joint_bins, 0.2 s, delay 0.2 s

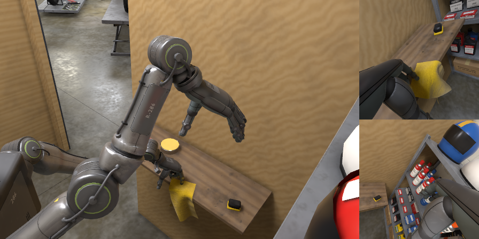R joints 123 10 33 14 -115 24, 708 13 631, 0 0 -100, 100 0 0, 114, tips 18 -13 147, 25 124 148, 5 125 149, -15 125 145, -33 123 122. L joints 30 29 111 22 -106 31, 658 364 22, -4 -8 -100, -97 -25 6, 69, tips 18 6 148, 20 -111 151, 7 -52 89, -12 -48 78, -26 -46 71. Torso joints 913. Camera 550 -547 1081, 11 80 -59, 99 -10 6

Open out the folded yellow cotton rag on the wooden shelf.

128 128 128 128 128 128 255 128 128 128 128 128 128 128 128 128 128 128 128 128 128 128 136 132 106 125 140 117 158 128 128 128 127 126 127 128 128 128 128 128 128 128 128 128 128
